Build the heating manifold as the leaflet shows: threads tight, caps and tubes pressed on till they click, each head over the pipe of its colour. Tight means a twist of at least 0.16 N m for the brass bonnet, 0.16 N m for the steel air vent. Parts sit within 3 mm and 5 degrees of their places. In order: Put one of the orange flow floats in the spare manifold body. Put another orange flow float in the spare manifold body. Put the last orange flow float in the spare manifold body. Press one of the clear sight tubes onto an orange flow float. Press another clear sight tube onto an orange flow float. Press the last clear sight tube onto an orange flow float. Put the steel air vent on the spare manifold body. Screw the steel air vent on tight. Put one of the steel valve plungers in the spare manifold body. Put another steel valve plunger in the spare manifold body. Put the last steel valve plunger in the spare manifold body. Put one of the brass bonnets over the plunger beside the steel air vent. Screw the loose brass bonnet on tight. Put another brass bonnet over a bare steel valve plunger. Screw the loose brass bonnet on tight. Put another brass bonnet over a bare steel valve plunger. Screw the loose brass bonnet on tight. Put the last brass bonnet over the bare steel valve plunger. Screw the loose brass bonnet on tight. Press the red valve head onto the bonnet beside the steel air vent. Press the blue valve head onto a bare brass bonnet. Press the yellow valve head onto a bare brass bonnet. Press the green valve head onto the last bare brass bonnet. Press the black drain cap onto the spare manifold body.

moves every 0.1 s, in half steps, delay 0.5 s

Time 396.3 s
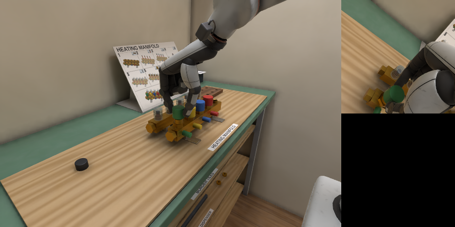C524 R506551374500600500421500561015t521541676i522591677m510564589r485560580l469559573e625465311

R501508501
R501510501
R501510501
R501508501
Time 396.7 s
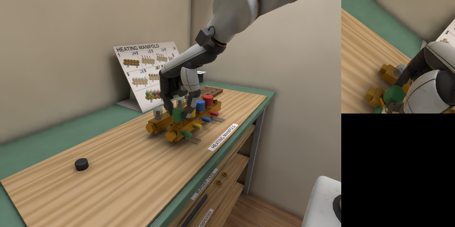C524 R506553374500600500421500561015t521541676i522591677m510564589r485560580l469559573e624464312

R501512501
R501514501
R501514501
R501500501500500500500
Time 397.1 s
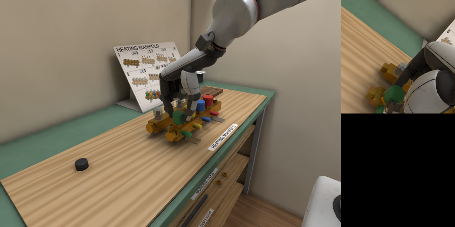C524 R506555374500600500421500561015t521541676i522591677m510564589r485560580l469559573e624464312

hold
hold
hold
hold
hold
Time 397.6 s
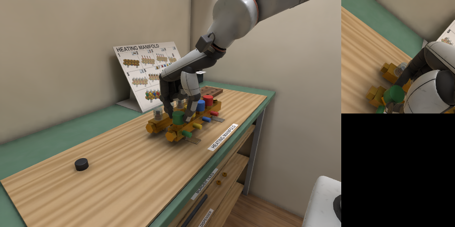C524 R506555374500600501421499561015t521540676i522591677m510564589r485560580l469559573e624464312

Rt503522494i503480494r500501499
R503498503500498500500t501511498i501490498
Rt500499500i500501500r500499500
R501496501500498500500r500499500
R501496501t499498500i500501500
R501492501t500498500i500501500
R501486501t500497500i500503500
R503472500t500495500i500506500m500501504r500499502l500499502
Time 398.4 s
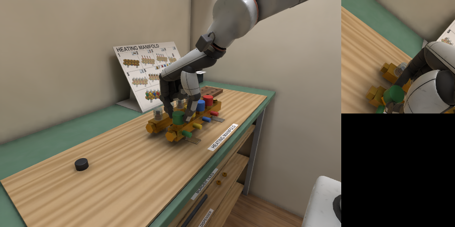C524 R506555374500600500421500561016t522540676i522591678m510564589r486561580l469559572e624464312

R497462497t500498500i500504500m500498508r500498509l501497507
R468460488500496500500t500499500i500503500m499499508r500500507l501498505
R436468473499492499500m499500509r500499505l502497505
R417482464499492499500r500500503l501498504
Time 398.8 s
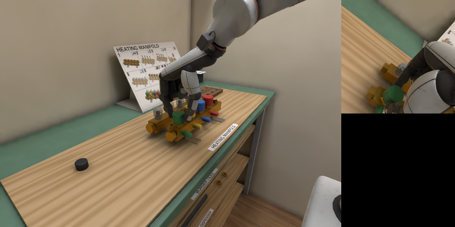C524 R506554374500600500420500560020t521538676i521593678m510564589r486560580l469559573e624464312

R411494458500492500500m500500503l501498504
R407500454500490500500m500500503r500500503
R410500454499490501500r500500503l500500502
R410500457499490504500m500500503r500500503l500501502
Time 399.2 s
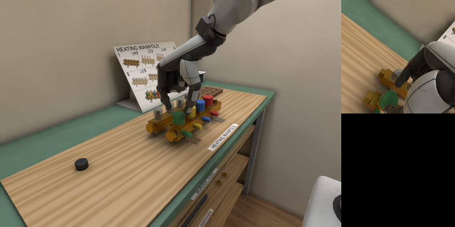C524 R503547373499600500420499559025t521534676i521598678m509562596r486558587l469557578e624464312

R410500457499490504500
R410502457500490503500m500499502r500499502
R411508458500490503500
R415522460499490504500
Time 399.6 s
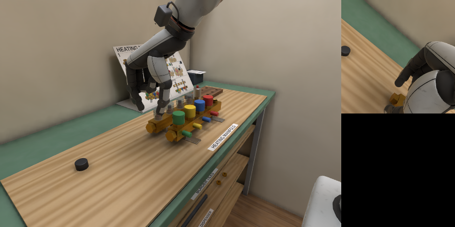C524 R484545364502600500416501554025t521534676i522599678m509563602r486558590l470554582e610464318

R421538462499492504500
R442552469499494504500
R463560481499496504500
R481550491
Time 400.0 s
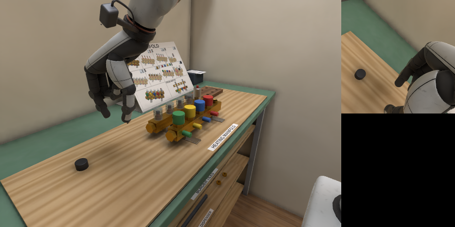C524 R463545355502600500412501548025t521534676i522599678m509562604r486558593l470555584e594466322

R494534498
R501514501
hold
hold
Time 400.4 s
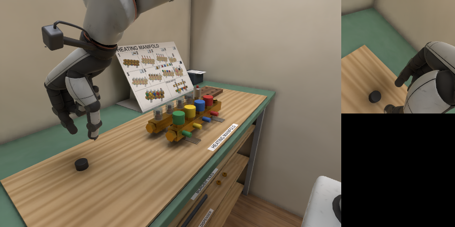C524 R447553346502600500409501542025t521534676i522599678m509562605r486557594l470555584e579471323

hold
R503518500
R503540500
R503546500
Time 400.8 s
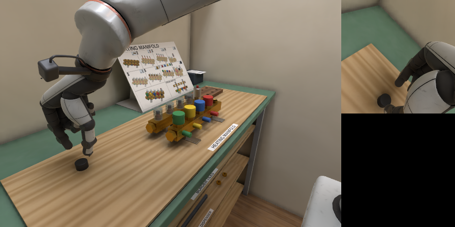C524 R444561345500600500409500541025t521534676i522599678m509562605r486557594l470555584e575472323

R503536500
R501524499
R501512499
R503502500
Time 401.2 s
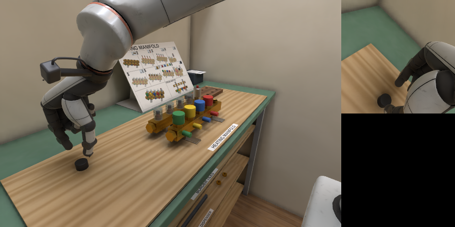C524 R444563345500600500409500541025t521534676i522599678m509562605r486557594l470555584e575472323

hold
hold
Rt500504500i499495500
Rt500510500i500490500
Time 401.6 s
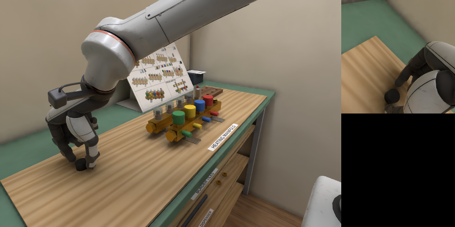C524 R443571345500600500409500541025t521534676i522599678m509562605r486557594l470555584e573474323

Rt500511500i500489500
Rt500510500i501488500
Rt501500500i500497499
Rt501507498i501490497m500500497r500501497l501501498
Rt502516495i503483494m500499495r500500496l501501496
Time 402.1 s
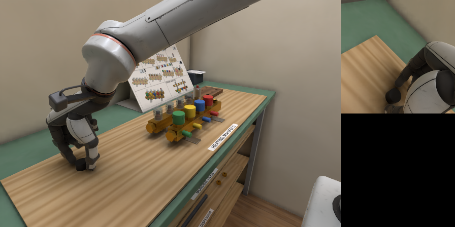C524 R443572345500600500409500541022t521536676i521598678m509561605r486557594l470555584e573474323

Rt502521493i503480493m500500495r500500496
R503486500m500500495r500500496l501501496
R504466498t501521494i503479494m500500495r500500496l501501497
R510438504r500500496l501501497
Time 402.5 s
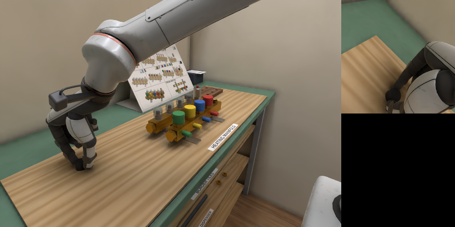C524 R443572345500600500409500541012t521543677i522590678m509562605r486557594l470555584e573473323

R518412513m500500496r500501496l500501497
R531400525t502521494m500500496r500501496l500500497
R549408535i503479493m500500496r500501496l500501497
R565428547m500500496r499501496l500501497
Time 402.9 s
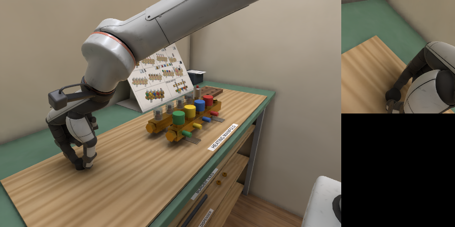C524 R444570345500600500409500541010t522544676i522589677m509562599r486557589l470557579e573473323

R579448559
R586468566m500501497r499502498l500501498
R589484569
R589494569m500502498r500502499
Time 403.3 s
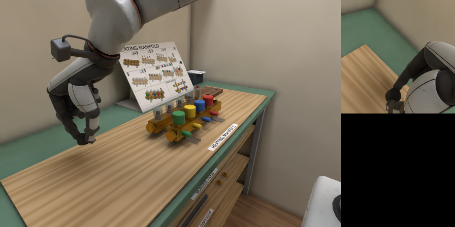C524 R448553349499600500409499542009t521544676i522588678m509562594r486558584l470558575e580470323

R590500567500502497500
R590502567
R589504569
R589502569
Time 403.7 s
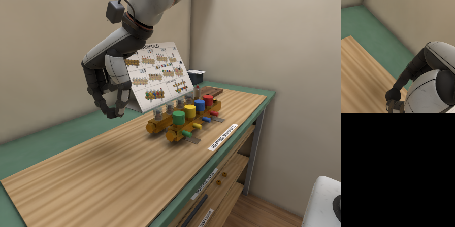C524 R465543361499600500409499541010t521544676i522588678m510562590r486559580l469559573e595466323

R592502571
R589498569
R586498566
R586498566501502499500
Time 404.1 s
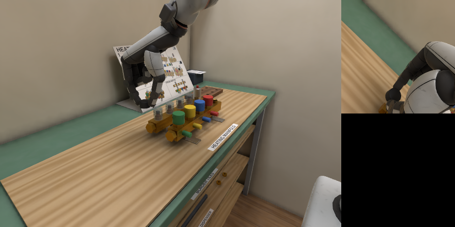C524 R484543376499600499409499542011t521544676i522588678m510564589r486560580l469559572e607464321

R589500569
R587500567
R590500567501502496500
R592500568
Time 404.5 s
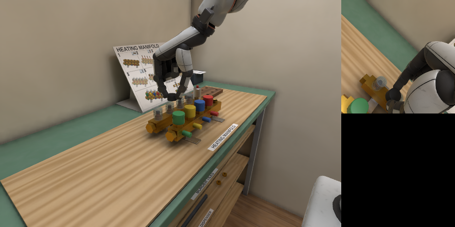C524 R503543391499600499409499542011t521544676i522588678m510564588r486560580l469559572e614464317

R589498566
R578516559
R561544546
R534558528
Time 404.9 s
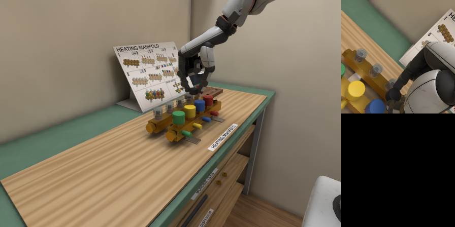C524 R522543405498600500410499543011t521544676i522588678m510564588r486560580l469559572e616464314

R515548510
R504528501
hold
R500500497
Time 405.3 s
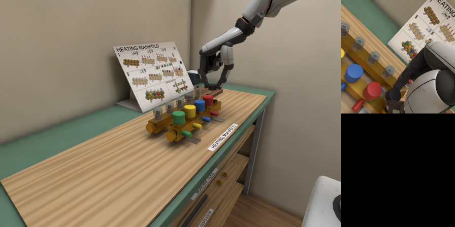C524 R540545419499600500410499543011t521544676i522588678m510564588r486560580l469559572e614464315

hold
hold
hold
hold
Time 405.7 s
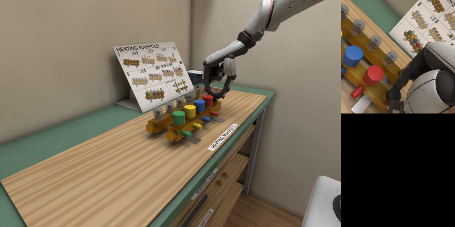C524 R543554421500600500410500543011t521544676i522588678m510564588r486560580l469559572e612464319

R499500499
hold
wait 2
R500500500
R499504501
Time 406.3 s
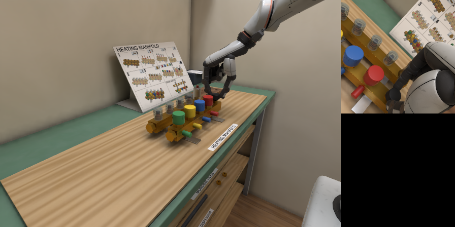C524 R543554421500600500410500543011t521544676i522588678m510564588r486560580l469559572e613464319

R499506501
R499506501
R500508500
R501510499
R501510499t503521494
R500508500
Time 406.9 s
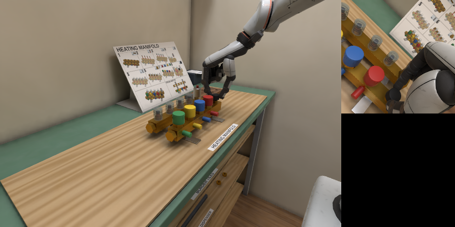C524 R542555421500600500410500543011t521544676i522588678m510564588r486560580l469559572e612464319

R500508500
R501510499
R501510499
R501514499
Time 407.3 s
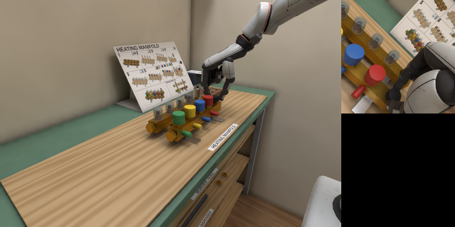C524 R542557421500600500410500543011t521544676i522588678m510564588r486560580l469559572e612464320

R501516499
hold
R500500500500500500500
hold
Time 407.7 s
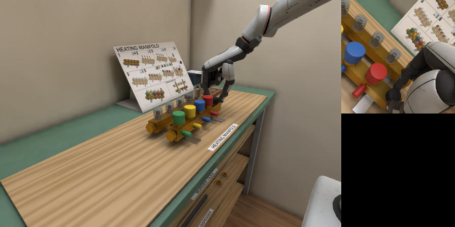C524 R542558421500600500410500543011t521544676i522588678m510564588r486560580l469559572e612464321

hold
hold
hold
hold
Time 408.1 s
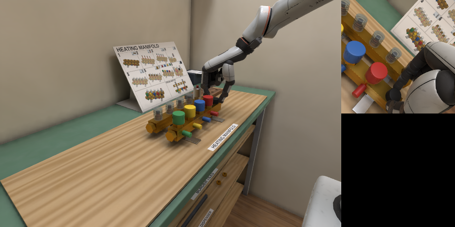C524 R542559421500600501410500544011t521544676i522588678m510564588r486560580l469559572e612464321

R500500500
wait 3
Rt502517495i502485495
R500502500497498500500t501506499i501495499
R500500500t500499500i500501500
R500498500t500499500i500501500
R500494497t500498500i500502500
R500488497t500501500i500499500
R500476500t500498500i500502500
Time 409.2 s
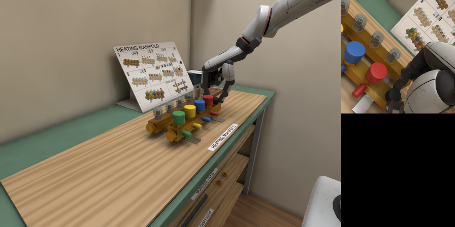C524 R542558421500600500410500543011t521544676i522588678m510564588r486560580l469559572e612464320

R500462500500502500500t500492500i499508500m500498506r500499502l500498504
R499436499t500489500i500512500m500499506r500497509
R499414499m499498511l501497509
R506402505i500505500m499500507r500499504
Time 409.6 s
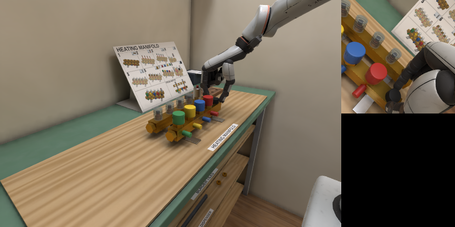C524 R542558421500600499410500543015t521541677i522590678m510564588r486560580l469559572e612464321

R513402512m499500509r500500503l500500505
R523420523m500500503r500500503l500500503
R529442534m500500503
R529470534m500500503r500500503l501500502
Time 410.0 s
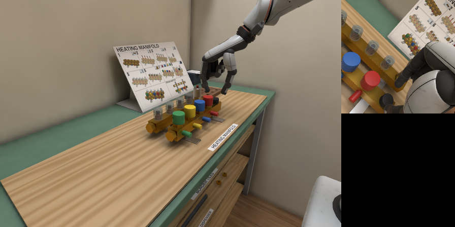C524 R542547421500600499410500544027t521533677i521599678m510562594r486558585l469557576e613464319

R520488526r500500503l501499502
R511498512
R504500504
hold
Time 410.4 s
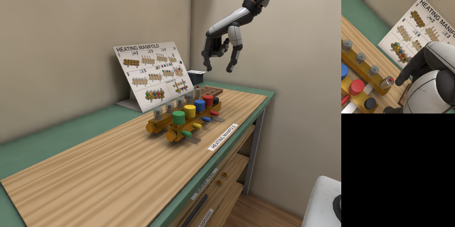C524 R545528425500600500410500544030t521530677i522603678m509562602r486557590l469556583e613464317

hold
hold
hold
hold
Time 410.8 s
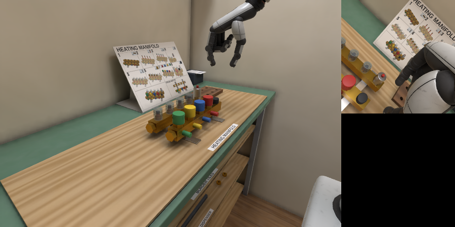C524 R549526429500600499410500543030t521530677i522603678m509561605r486557593l470555585e612464322

hold
hold
hold
hold
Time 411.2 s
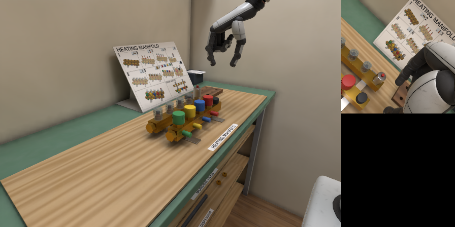C524 R549526429500600499410500544030t521530677i522603678m509561605r486557594l470555585e612464322

hold
hold
hold
hold
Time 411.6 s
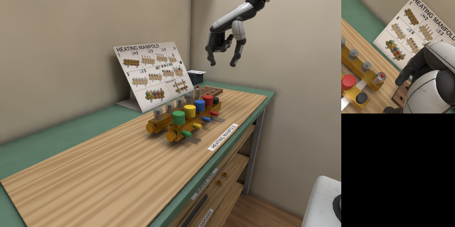C524 R549526429500600499410500544030t521530677i522603678m509561605r486557594l470555585e612464322

done
